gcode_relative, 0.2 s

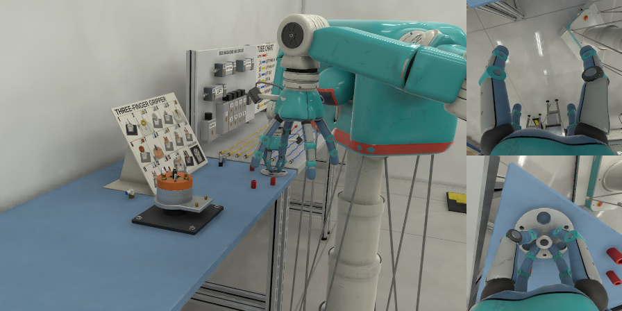R 85 -502 19, 0 0 -100, 76 65 0, 23, tips 0 -18 124, 17 0 124, 0 18 124, -18 0 124. L 337 365 305, 0 0 -100, 0 -100 0, 126, tips 0 73 123, 73 0 123, 0 -73 123, -73 0 123. Base. Camera 637 1144 536, -22 -94 -26, -97 22 3

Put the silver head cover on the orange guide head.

T1 G91 G1 X0.1 Y-0.1 Z3.8 A0.0 B0.0 C0.0 S12.1
T1 M100 (thumb) 0.0 7.3 -2.9
T1 M100 (index) -4.0 0.0 -3.6
T1 M100 (middle) 0.0 -3.8 -2.6
T1 M100 (ring) 4.5 0.0 -3.5
